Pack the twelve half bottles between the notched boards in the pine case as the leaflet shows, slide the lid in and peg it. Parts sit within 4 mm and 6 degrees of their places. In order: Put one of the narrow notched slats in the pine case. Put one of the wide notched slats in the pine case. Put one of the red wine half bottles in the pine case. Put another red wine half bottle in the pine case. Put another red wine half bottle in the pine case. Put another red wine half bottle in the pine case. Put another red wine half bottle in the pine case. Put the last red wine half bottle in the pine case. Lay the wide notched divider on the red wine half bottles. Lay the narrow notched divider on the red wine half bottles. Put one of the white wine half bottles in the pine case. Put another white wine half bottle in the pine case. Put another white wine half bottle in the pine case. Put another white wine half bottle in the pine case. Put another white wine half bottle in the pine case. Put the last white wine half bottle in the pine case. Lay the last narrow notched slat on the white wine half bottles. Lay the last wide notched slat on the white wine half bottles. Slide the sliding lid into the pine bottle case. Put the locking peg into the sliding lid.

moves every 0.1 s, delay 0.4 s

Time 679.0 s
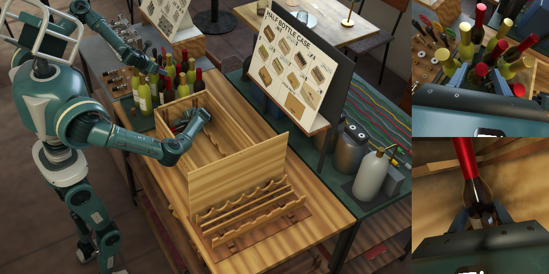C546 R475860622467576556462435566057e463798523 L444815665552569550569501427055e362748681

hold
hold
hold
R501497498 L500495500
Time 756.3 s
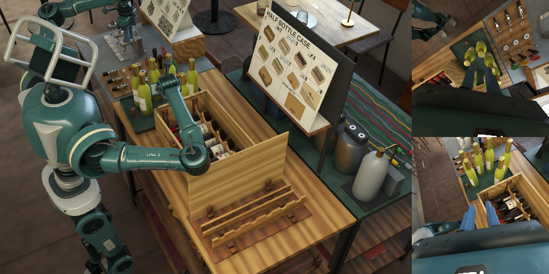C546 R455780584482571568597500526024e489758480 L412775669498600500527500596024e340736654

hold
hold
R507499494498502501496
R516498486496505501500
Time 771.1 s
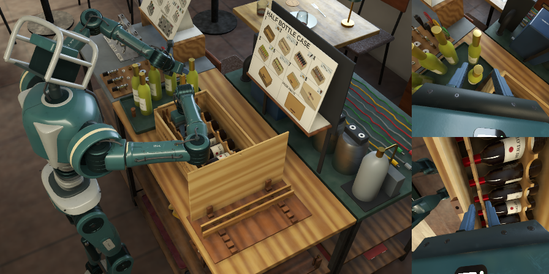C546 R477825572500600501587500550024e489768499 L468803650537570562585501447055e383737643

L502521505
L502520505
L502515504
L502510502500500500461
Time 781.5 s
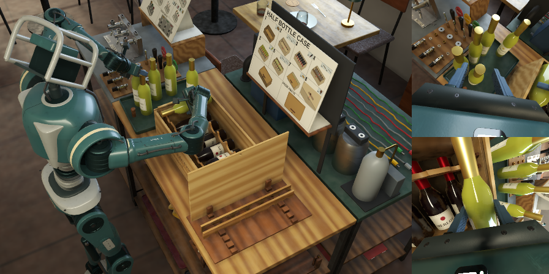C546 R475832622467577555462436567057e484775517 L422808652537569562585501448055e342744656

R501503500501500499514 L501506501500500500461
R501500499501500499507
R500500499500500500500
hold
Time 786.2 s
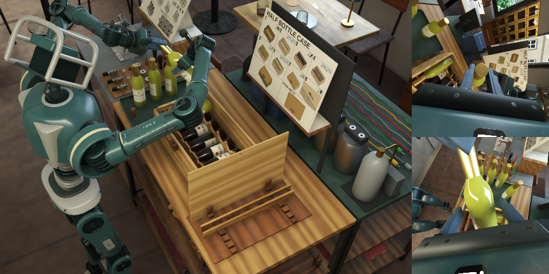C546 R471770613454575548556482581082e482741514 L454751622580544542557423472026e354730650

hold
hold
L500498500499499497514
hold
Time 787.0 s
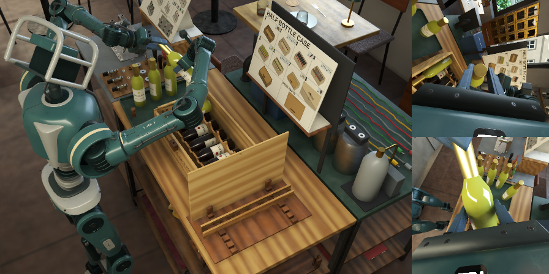C546 R471770613454574548556483581057e482742515 L454751622580543541556422472035e354730650

R507504496501500499500 L490498497501500501515
R511512494502497497500 L483499500502500503500
R514519493503493494500 L475504505504501507500
R513525493506488489500 L469518517507501512500
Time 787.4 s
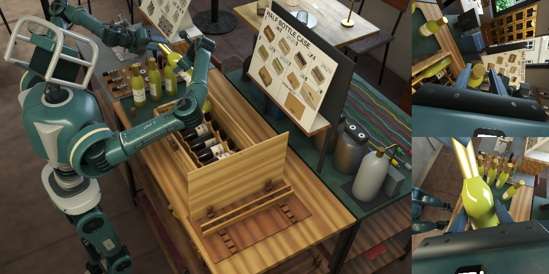C546 R471771613454574548556483581057e482742514 L454751622580543541556421473040e354730650

R511528493508484485500 L465531530510501517500e469512506
R509531494509481483500 L466540540511501520500e469516505
R508532495509479482500 L469543544512501521500
R507534496509479481500e503511494 L470546546511501521500
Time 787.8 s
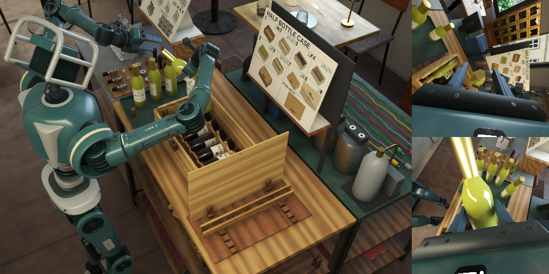C546 R477778610455576548549476584057e484745513 L445752623577546543561427469055e349730651

R507534496509479481500 L471545544510501520500
R506534495509479482500 L470545543510501520500
R505534496509480483500 L470546541509502520500
R504534497508482485500 L472546536508503518500
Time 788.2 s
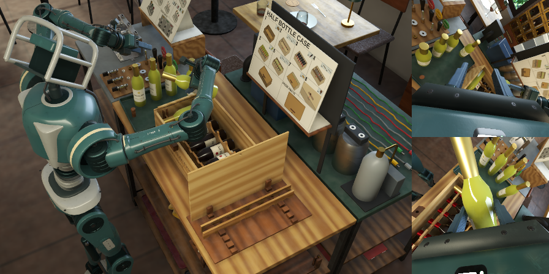C546 R481792609462580546513455589057e486752510 L431770641562559551578455457055e335737654

R502531497506486488500 L476541529507503514500
R501525498504491492500 L483532519505502510500
R501517499502496495500 L490522510503501506500e496503500
R500509499501498498500 L496512504
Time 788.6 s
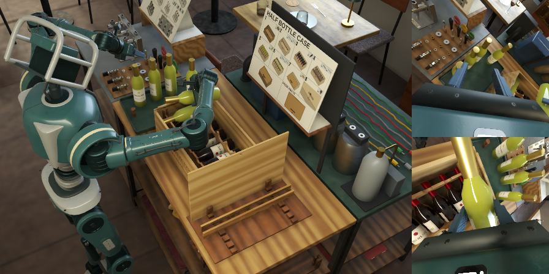C546 R483810608470583546469446578057e488761507 L417792661543568559586489450055e324750655

hold
L500500499
R500497500
hold
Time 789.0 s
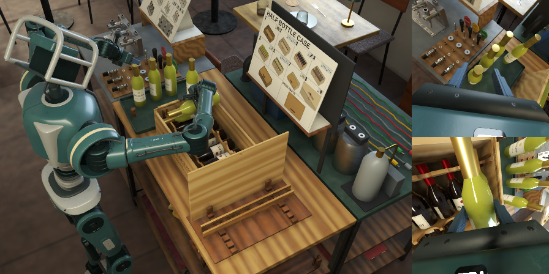C546 R484819607473584547458446573057e488764507 L412803667537569562585501447055e321753655

hold
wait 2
R500496499
hold
hold
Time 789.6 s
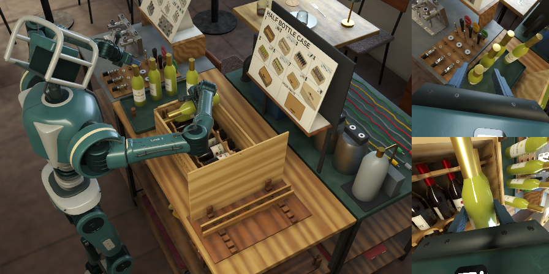C546 R484819607472584546458446573057e488765507 L412803667538569562585501448055e321753655

R500497500
hold
R500498500
R499504499 L500501500
R499511499 L500504501
R500523499 L501508502
R500534500 L501512503
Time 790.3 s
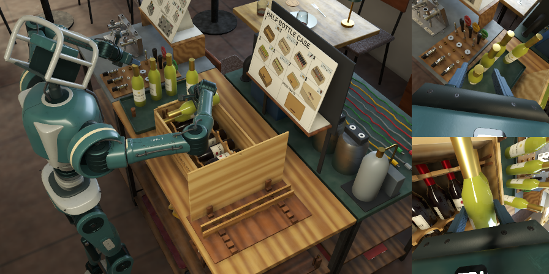C546 R484819607472584546458446573057e488765507 L412803667538569562585501448055e321753655

R500538500e498515504 L502515504
R500533499e498513502 L503517504
R500524499 L502516504
R499516499 L502514503
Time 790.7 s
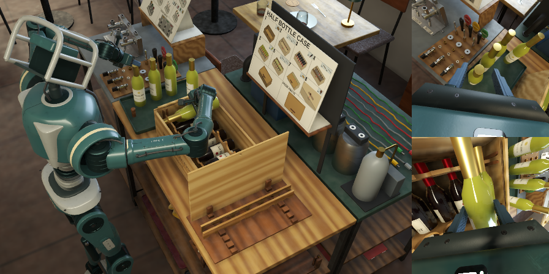C546 R483829607472584546458446573057e487770508 L413806668537569562585501448055e322754655

R500508499 L502510502
R500504499501501500514 L501507501500500501461
R500501500501501500507
L500501500
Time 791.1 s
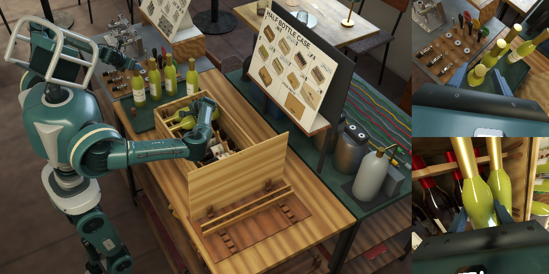C546 R483841607472584546458446573057e487775509 L414813670537569562585501448055e324755656

hold
hold
hold
R500500499
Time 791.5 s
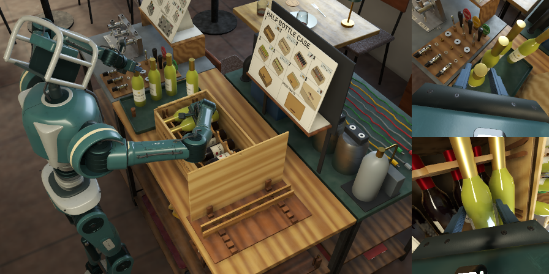C546 R483842607472583548459445573064e486776509 L415815670537570562585501448035e326755656

R501497498 L500496500
R503493496 L500491500
R504483493 L500479500
R504472490 L500465500
R503459491 L500452499
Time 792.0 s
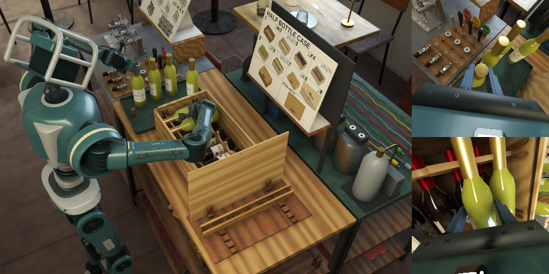C546 R483842607472584547459445573064e486776509 L415815670537569562585501448026e326755656

R502449494499502501518 L500444499501500498500
R499442498497506505500 L501440498501500497500
R496439501495511510500e500469502 L503439496500499496500
R494439502492517515500e497467505 L511445487498498491500
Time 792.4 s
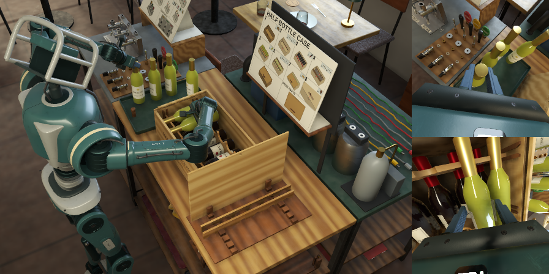C546 R485835604472584547459445573064e488773505 L414808670536571561585502448026e324754656

R493440503490521518500 L520453476495498486500e510482498
R492439504489523520500 L529461464492497481500e516480499
R492437505489525520500 L536466455491497477500e521480500
R491440504489524520500 L539474451490497477500e527483500
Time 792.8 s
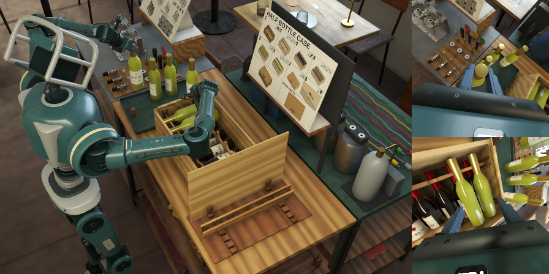C546 R485811603471583547470446578082e489761502 L415783669537571560585499448026e322748654

R490440505490524520500 L541474451489497477500e532481498
R492448505491521517500 L540475452488498477500
R494458505493516513500 L539474452488499477500
R496474503496510508500 L535477458489499480500
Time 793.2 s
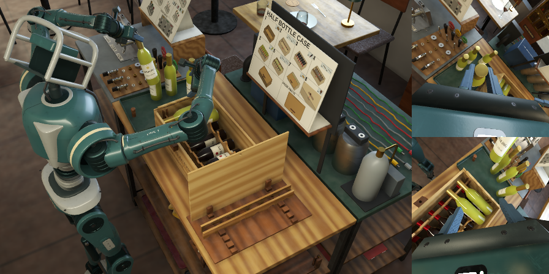C546 R481784604463581545514457589082e486747506 L426767654553565554583471453026e329740654

R498487501498505504500 L530480464491498482500
R500496500 L520486474493499487500e521492494
L511491485496500492500
R499500500500500500500 L503495495498500496500
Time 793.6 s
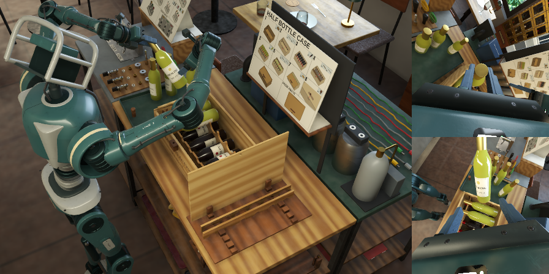C546 R478762606457577547550477584082e482737511 L444757633572553546569437464026e344733653

hold
R499500500
hold
hold
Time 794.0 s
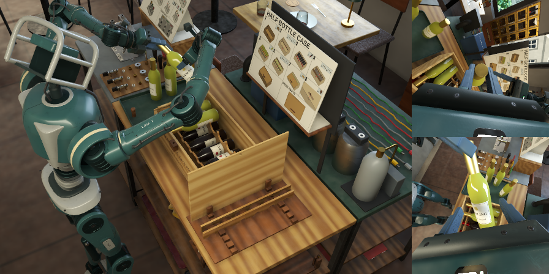C546 R477759606456576547554481582082e481736511 L454751621580544542557423472026e355729650

L500498500
R500500500
R500501500
hold
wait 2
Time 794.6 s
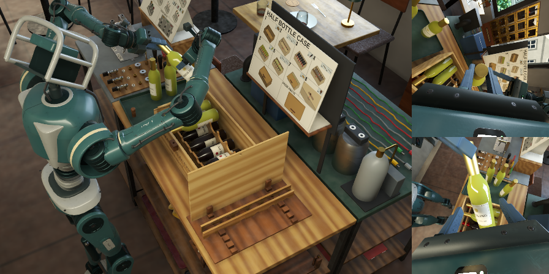C546 R477759606456576547555481582082e481736511 L454751621579544542557423472026e354729650

R498503502
R496507504501500501500
R492514508
R489518510501500501500
R488519512501500501500
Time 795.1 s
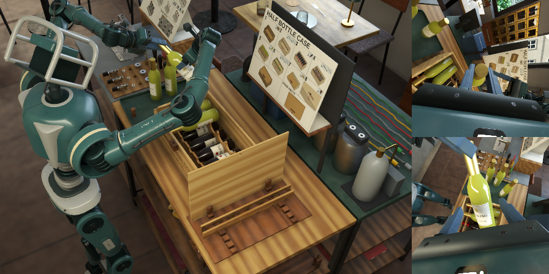C546 R477759606456576547554481582082e481736511 L454751621579544542557423472026e355729650

R490515511
R493510507500500501500
R496505503500500501465
hold
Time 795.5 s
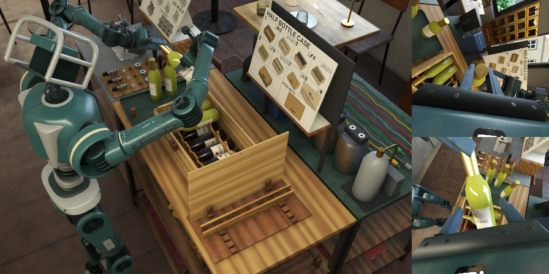C546 R474765610455575548555481582082e482738513 L454751621579544542557423472026e355729650

hold
hold
hold
hold
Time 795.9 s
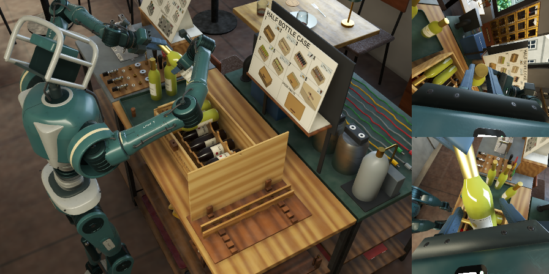C546 R471769613454574548555481581080e482741515 L454751621579544542557423472026e355729650

L500498500499500497514
hold
hold
L499502499
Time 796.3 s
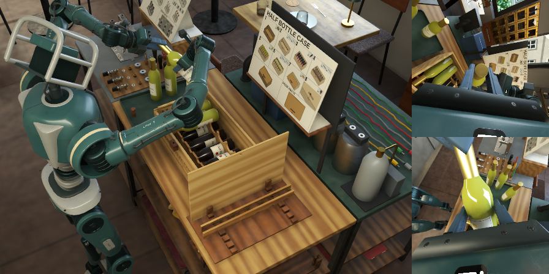C546 R471770613454574549555481581057e482741515 L454751621579544542557423472026e355729650

R500497500
R503500498 L496499498
R507504495500500499500 L492498498500500501515
R513510489498498497500 L485500501502499504500
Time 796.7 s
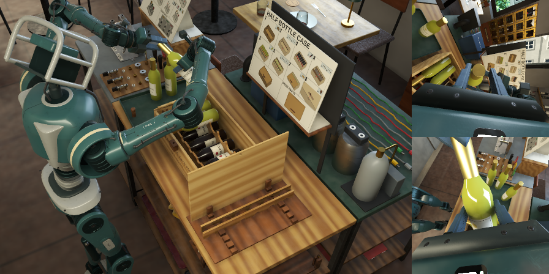C546 R471770613454574548555481581057e482741515 L454750622580543541556422472040e354730650

R519516481495494494500 L479505508504498508500
R523521472491489491500 L478516524506496513500
R525525464487484488500 L480529538507496518500
R526525460485481486500 L484539547508495520500e489510505
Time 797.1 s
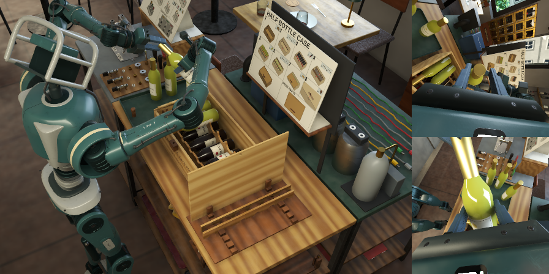C546 R472772613454575548555481581057e483742514 L452750621580543541556422473042e353730650

R526525457485480485500 L486544552508495521500
R526524454485479485500 L487544554508495521500
R527523453484479485500e500493494 L486545554507496521500
R527522454484479485500 L486545554507496520500
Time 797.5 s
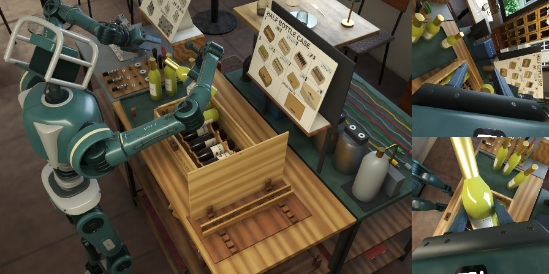C546 R482781601458585531539486591057e483743513 L444757631569553549570436469055e347732652

R528521456483479486500 L486544552507497519500
R528520457483479487500 L488543546506497518500e509510503
R528519458482479486500 L491542539505498516500e513508502
R526519460482479486500 L494533526504499511500
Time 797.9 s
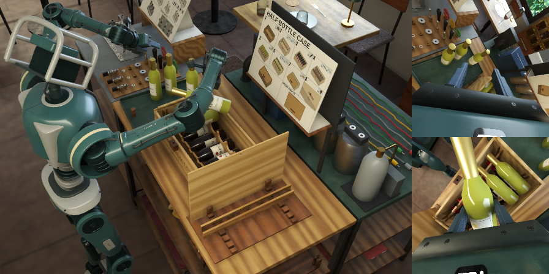C546 R494792582473596499508503600057e483742511 L438776654547565560588465469055e345738654

R524518462481480487500 L496524515503499507500
R522519466481482488500 L498514506
R520520472482485490500 L500505501
R514520481487489493500 L499501500
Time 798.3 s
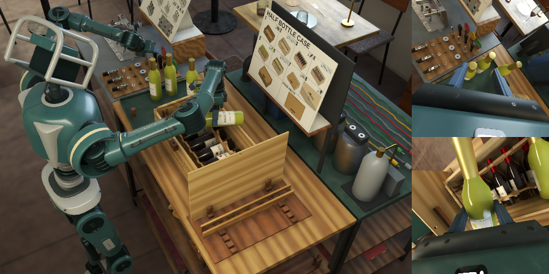C546 R506802564498595470479529594057e484742508 L433796675525570567595494471055e348743656

R507518490492493495500
R503513496496496496500
R501508499498499498500
hold
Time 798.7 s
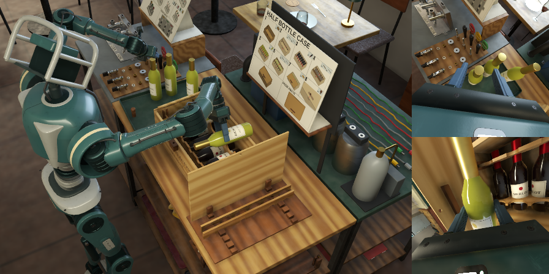C546 R516811549524582448463557574057e485744507 L432803679520569569596501471055e351745656

hold
hold
hold
L500500500
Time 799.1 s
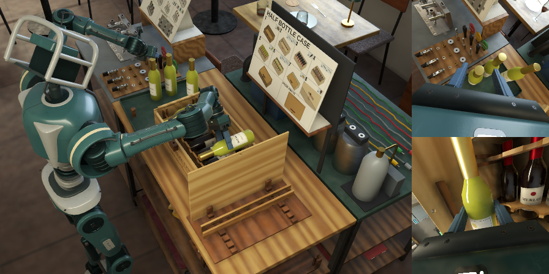C546 R518818546531577444461564566057e486747509 L432803679520569569596500471055e350745656

R499496501
hold
hold
hold
R500506501 L500502500
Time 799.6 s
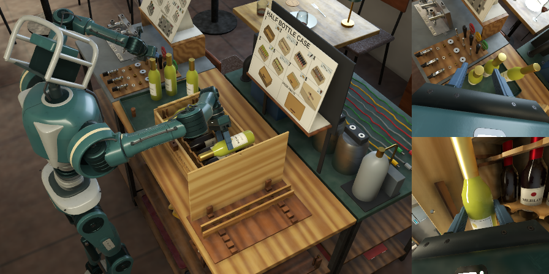C546 R518818546531577444461564566057e486747509 L432803679520569569596500471055e350745656

R500515501 L500504501
R499527500 L500508502
R499535500 L501512502
R499536499 L501516503
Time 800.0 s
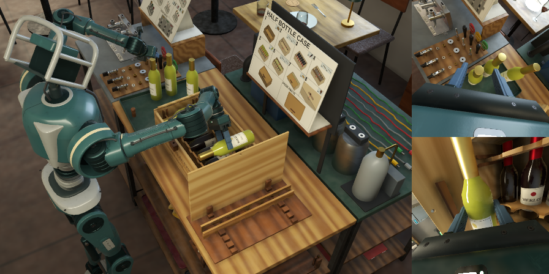C546 R518818547531577444461564566057e486747509 L432803679520569569596500471055e350745656

R500532498 L500518504
R500523498 L500516504
R499514500 L500513503
R499507501 L500510502500500501500
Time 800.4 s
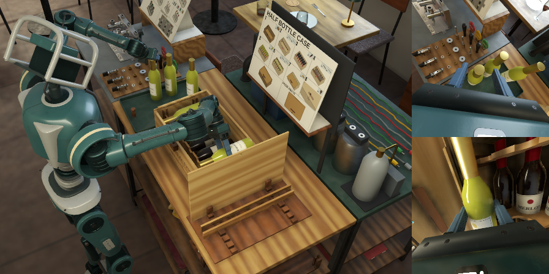C546 R518832546531577444461564566057e486753511 L433807679520569569596500471055e351746657

R499503500500500499514e501507497 L500507502500500501461
R500500500500500499507 L500503501e500499500
Le499498500
hold
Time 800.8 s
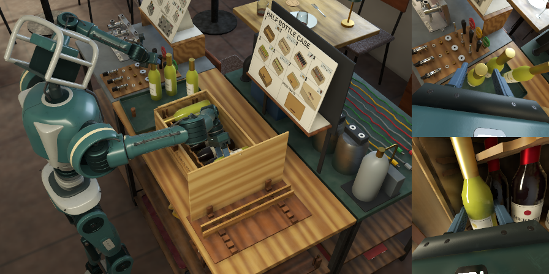C546 R518841546531577444461564566057e486760513 L433814681520569569596501472055e353750657

hold
hold
R499499500
R498496503 L499495500
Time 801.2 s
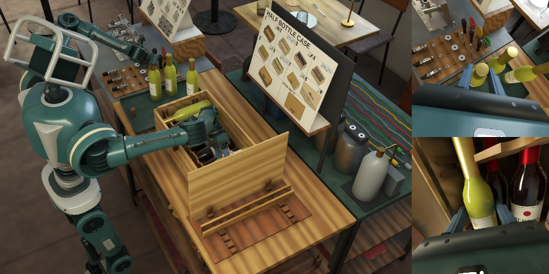C546 R518842546531576444462565566064e486762513 L433815682520569569596501471028e354750657

R497492506 L499489500
R495482509 L500475500
R494471510 L500463499
R495458509501500501500 L501450498e492481496
R496449507502502501518 L502443498e492478495
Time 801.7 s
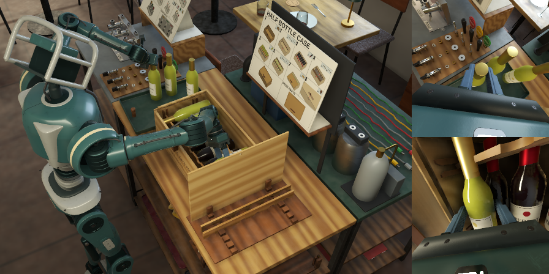C546 R518841546531576444462565566064e486762513 L433815681519570569596502471026e353750657

R493448508506506503500 L502439497501500497500e492478494
R489453513511510506500 L502441493500500495500e492480494
R482457521516515509500 L505446481498501491500e491483494
R476461528520519511500 L510454467496502487500e492487495
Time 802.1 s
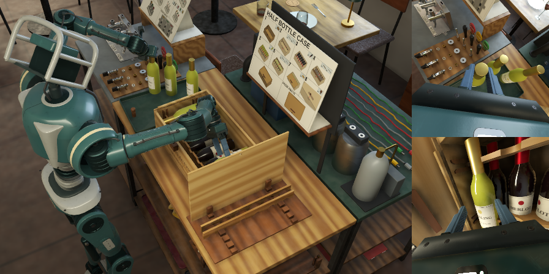C546 R516829551531577444461564566064e486755513 L433802681519570568596502472026e351745656

R473464533521522513500 L514464453494502481500e494492497
R472464535521523514500 L518471445494503477500e496494498
R470462540520524514500 L521475442493504476500e500495498
R470461543519524514500 L521477441492504476500e505494497
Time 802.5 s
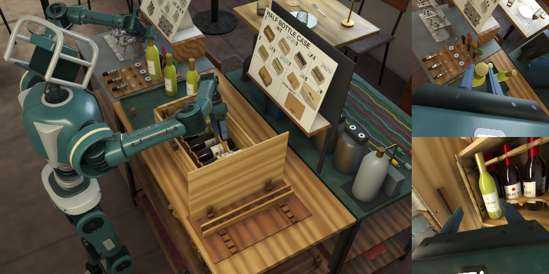C546 R509806558513589457470545584082e485744509 L435775675526570566595492471026e346735653

R470459546519524515500 L522476441492504475500e508493497
R471457545518524516500 L521475444492504476500e511494497
R471455546518524517500 L520476448492505478500e513495497
R472456545518523516500 L516480456492505481500e513497497
